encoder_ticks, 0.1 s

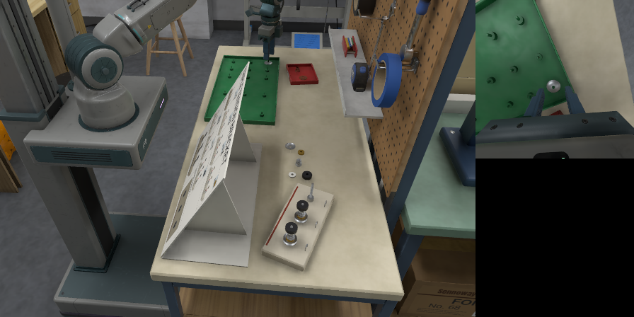R joints -44 64 14 57 -14 61 79, 491 524 866, 0 0 -100, 36 93 0, 39. Torso joints 541. Base. Camera 504 -848 1546, -8 74 -66, 100 9 -1
1543,2772,2203,2693,1887,2744,2946,39,541,0,0,2048

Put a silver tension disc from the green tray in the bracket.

1543,2782,2200,2706,1885,2721,2947,39,541,0,0,2048
